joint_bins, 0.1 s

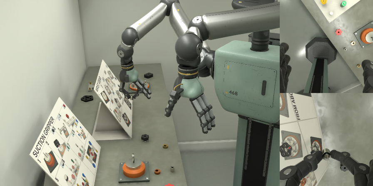R joints 37 137 -50 129 -69 27 -24, 185 -555 163, -9 1 -100, -54 84 6, 11, tips 0 -15 144, 23 87 141, 0 14 146, -23 87 141. L joints 147 -4 -121 85 -59 60 -91, 482 -54 325, 0 0 -100, 0 -100 0, 126, tips 0 76 145, 23 -74 147, 0 -74 147, -23 -74 147. Torso joints 695. Base. Camera 1259 420 826, -69 -59 -41, -63 77 -5

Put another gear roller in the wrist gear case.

128 131 116 116 127 131 127 0 128 128 128 128 128 128 128 128 128 128 128 128 128 128 128 128 128 128 128 255 128 128 128 128 128 128 128 128 128 128 128 128 128 128 128 128
